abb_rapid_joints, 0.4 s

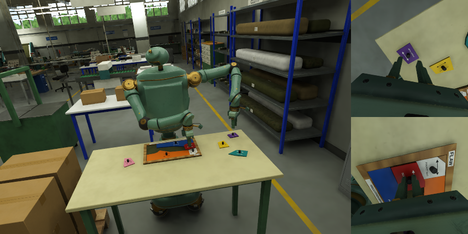R joints 51 -10 -75 81 87 -126 35, 346 122 31, 0 0 -100, 100 0 0, 13. L joints 33 103 -60 123 100 -67 94, 276 473 89, 0 0 -100, 76 -65 0, 37. Torso joints 368. Base. Camera 1559 -68 768, -92 9 -39, 13 99 -9
T_ROB_R: MoveAbsJ [51.4,-10.4,-74.7,80.9,87.1,-126.5,34.5], vmax, fine, tool0;
T_ROB_R: g_MoveTo 12.6;
T_ROB_L: MoveAbsJ [33.3,103.1,-60.0,123.1,100.4,-67.1,94.1], vmax, fine, tool0;
T_ROB_L: g_MoveTo 37.1;
Set_torso [368.5];
Set_base [0.0,0.0,0.0];

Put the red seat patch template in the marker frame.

T_ROB_R: MoveAbsJ [51.1,-10.4,-74.9,81.0,86.8,-126.3,34.6], vmax, fine, tool0;
T_ROB_R: g_MoveTo 0.1;
Set_base [0.2,0.0,0.0];
